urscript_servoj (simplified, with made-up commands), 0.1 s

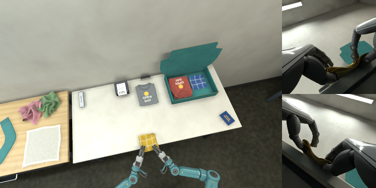R joints 54 39 -66 121 -66 -43 101, 597 -39 9, 84 44 -31, 28 15 95, 0, tips 16 37 124, 21 52 125, 4 52 125. L joints 49 37 -56 123 -60 -36 93, 602 44 30, 84 -45 -31, -28 14 -95, 22, tips 16 -28 124, 21 -65 125, 4 -64 125. Torso joints 75. Base. Camera 444 26 1344, 43 -4 -90, -20 -98 -5
right: servoj([0.9386, 0.6766, -1.1467, 2.1181, -1.1564, -0.7436, 1.7630])
right: rq_move(255)
right: set_thumb([0.016, 0.037, 0.124])
right: set_index([0.021, 0.052, 0.125])
right: set_middle([0.004, 0.052, 0.125])
left: servoj([0.8537, 0.6384, -0.9753, 2.1534, -1.0401, -0.6332, 1.6153])
left: rq_move(198)
left: set_thumb([0.016, -0.028, 0.124])
left: set_index([0.021, -0.065, 0.125])
left: set_middle([0.004, -0.064, 0.125])
set_torso([0.075])
set_base([0.000, 0.000, 0.0000])

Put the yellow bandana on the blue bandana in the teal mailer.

right: set_thumb([0.016, 0.044, 0.121])
right: set_index([0.020, 0.048, 0.123])
right: set_middle([0.005, 0.048, 0.123])
left: servoj([0.8459, 0.6396, -0.9731, 2.1524, -1.0511, -0.6293, 1.6230])
left: rq_move(223)
left: set_thumb([0.016, -0.038, 0.121])
left: set_index([0.021, -0.055, 0.123])
left: set_middle([0.004, -0.059, 0.124])
set_base([0.000, 0.000, -0.0001])
